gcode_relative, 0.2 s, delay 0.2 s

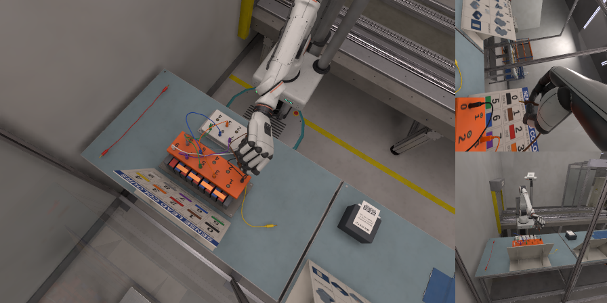R 692 98 291, 77 -24 -59, 56 71 43, 0, tips 25 49 155, 26 77 157, 9 64 90, -15 61 79, -32 59 72. Base. Camera 943 160 1113, -32 -14 -94, -53 85 5

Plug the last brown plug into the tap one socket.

G91 G1 X15.1 Y-1.4 Z-33.1 A-8.3 B1.3 C4.4 S0.0
